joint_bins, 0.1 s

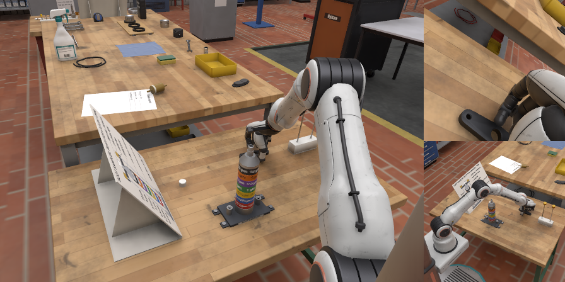R joints 23 52 78 36 21 -62, 787 -230 -1, 0 0 -100, 100 -4 0, 14, tips 24 41 154, 25 90 156, 9 61 93, -14 58 84, -30 58 75. Torso joints 505. Base. Camera -100 295 725, 78 -30 -55, -34 -94 3

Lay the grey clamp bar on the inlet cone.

128 127 128 127 128 129 0 128 128 128 128 128 128 128 128 127 128 128 127 128 128 127 128 128 128 128
